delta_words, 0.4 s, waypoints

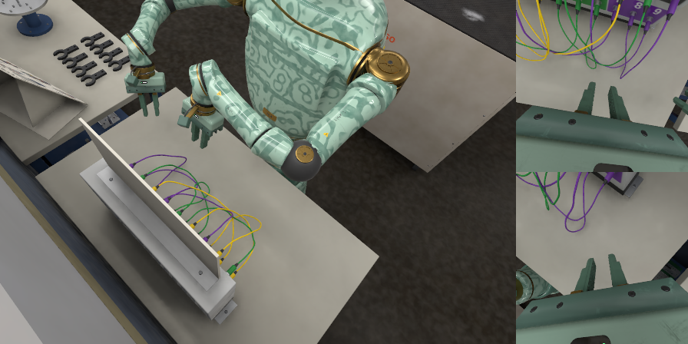R -271 817 664, 5 91 -41, -99 0 -12, 25. L -99 749 516, -14 98 -16, -74 0 67, 25. Base. Camera 982, 8 87 49, 100 -9 0

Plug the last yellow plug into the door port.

done
